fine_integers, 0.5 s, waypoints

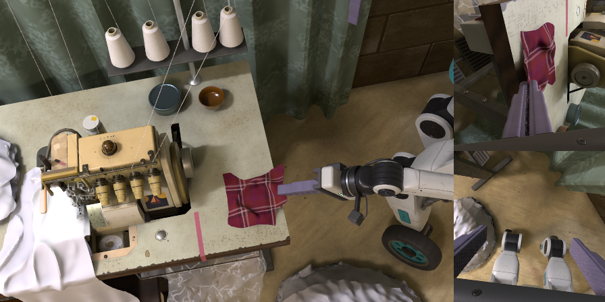R 367 63 239, 0 0 -100, 0 -100 0, 128. L 315 508 27, 76 33 -56, 42 41 81, 2. Camera 59 939 1174, 33 -34 -88, -81 -58 -8
36702,6343,23895,-31414,-8,2,12800,31495,50772,2713,10706,20918,9687,180

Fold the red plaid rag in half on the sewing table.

36710,6345,23917,-31412,-5,-1,12800,31760,50877,4150,10751,22474,8622,20
